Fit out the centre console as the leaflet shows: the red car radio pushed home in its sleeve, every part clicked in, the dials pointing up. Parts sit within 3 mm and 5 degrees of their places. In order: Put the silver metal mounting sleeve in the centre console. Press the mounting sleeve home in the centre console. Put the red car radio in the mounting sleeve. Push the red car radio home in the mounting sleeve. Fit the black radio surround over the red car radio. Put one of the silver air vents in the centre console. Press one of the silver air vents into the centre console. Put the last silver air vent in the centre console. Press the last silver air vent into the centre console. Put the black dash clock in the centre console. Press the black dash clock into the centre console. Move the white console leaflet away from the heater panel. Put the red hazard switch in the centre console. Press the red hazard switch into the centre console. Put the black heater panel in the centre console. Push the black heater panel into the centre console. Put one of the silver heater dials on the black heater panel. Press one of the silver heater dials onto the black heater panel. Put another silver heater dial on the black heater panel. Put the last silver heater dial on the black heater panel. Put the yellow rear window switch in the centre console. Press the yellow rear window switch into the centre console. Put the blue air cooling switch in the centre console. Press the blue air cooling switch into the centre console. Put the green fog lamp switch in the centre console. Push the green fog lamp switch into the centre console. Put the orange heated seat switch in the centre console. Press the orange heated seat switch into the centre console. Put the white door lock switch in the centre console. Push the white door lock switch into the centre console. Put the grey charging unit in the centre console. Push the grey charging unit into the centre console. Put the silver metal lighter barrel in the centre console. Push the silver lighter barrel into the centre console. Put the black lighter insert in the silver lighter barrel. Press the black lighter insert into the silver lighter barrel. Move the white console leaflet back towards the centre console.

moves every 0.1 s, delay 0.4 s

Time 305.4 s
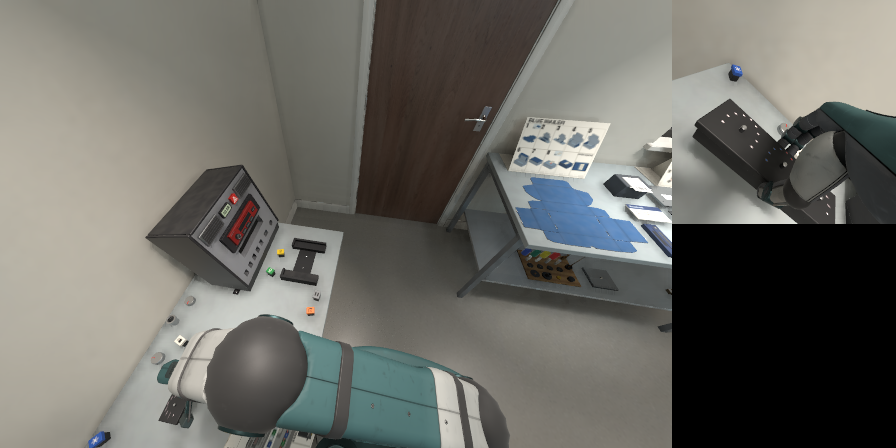C549 R393686266494600501401494515044t515516624i521575625m504575626e477567257 E516550

R525451496
R528453496500500500500
R530455496500500500500
R532458495
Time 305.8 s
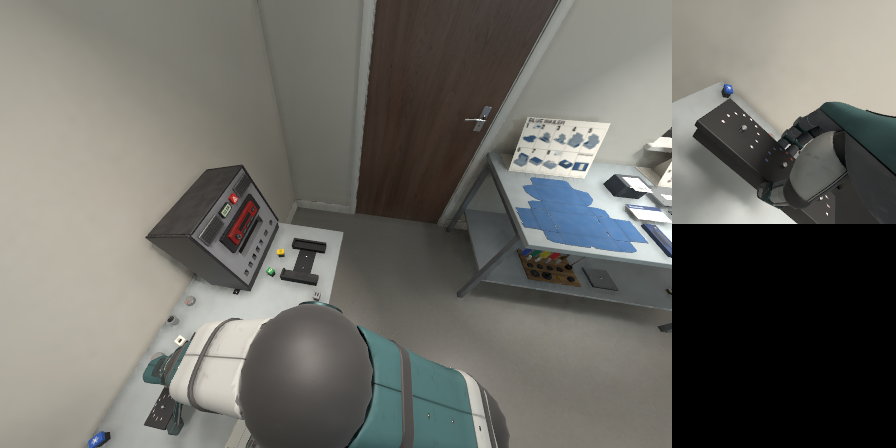C549 R400665265493600501401493515044t515516624i521575625m504575626e491552255 E516550

R525468496500500500500
R513484498
hold
hold
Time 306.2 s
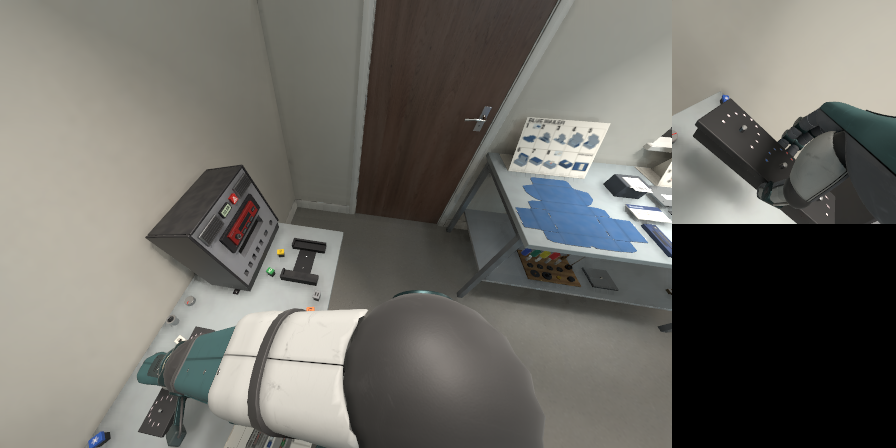C549 R412645263491600502401491514044t515516625i521575625m504575626e509539252 E516550

hold
B502500500
B508500499
B517500498
